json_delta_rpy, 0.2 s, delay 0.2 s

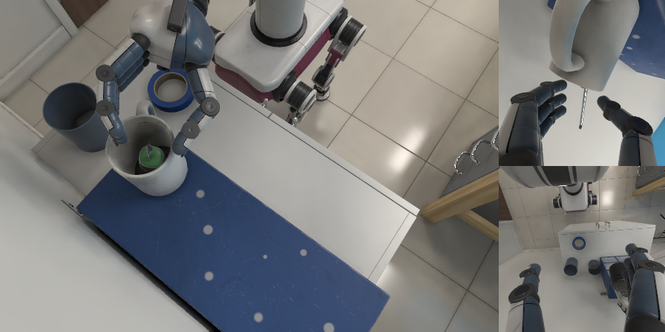R 386 56 584, 0 0 -100, 0 100 0, 126, tips 0 -75 145, 23 74 147, 0 74 147, -23 74 147. L 716 276 426, 89 43 -17, -46 82 -33, 47, tips 0 33 145, 23 -31 147, 0 -32 146, -23 -32 146. Camera 774 461 776, -25 -21 -95, -60 80 -2

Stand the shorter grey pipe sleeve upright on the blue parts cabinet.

{"left": {"position": {"x": -29.0, "y": -28.6, "z": -16.7}, "rotation": {"roll": -5.9, "pitch": 4.8, "yaw": -0.5}}}
